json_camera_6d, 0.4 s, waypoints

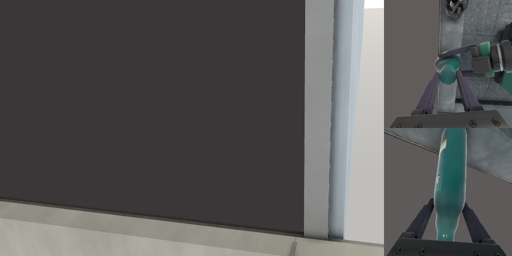R -4 173 1861, 10 79 -60, 99 -10 3, 61. L -11 85 1831, 8 92 39, 17 -40 90, 38. Camera 1185, -8 -92 -39
{"right": {"position": [-0.004, 0.173, 1.861], "rotation": [0.042, 0.601, 0.798, 0.994, -0.104, 0.025], "gripper": 0.061}, "left": {"position": [-0.011, 0.085, 1.831], "rotation": [-0.982, 0.011, 0.189, 0.169, -0.399, 0.901], "gripper": 0.038}}

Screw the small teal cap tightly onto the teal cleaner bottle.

{"right": {"position": [-0.004, 0.174, 1.861], "rotation": [0.043, 0.600, 0.799, 0.994, -0.104, 0.025], "gripper": 0.051}, "left": {"position": [-0.010, 0.093, 1.834], "rotation": [-0.982, 0.010, 0.189, 0.169, -0.399, 0.901], "gripper": 0.028}}
